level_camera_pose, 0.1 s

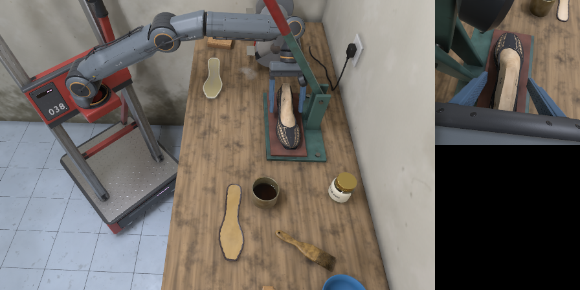R 236 860 779, 0 84 -54, -100 1 2, 93. Camera 931, -1 81 58, 100 1 0
R559715445500584446400501502093

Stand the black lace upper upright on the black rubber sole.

hold
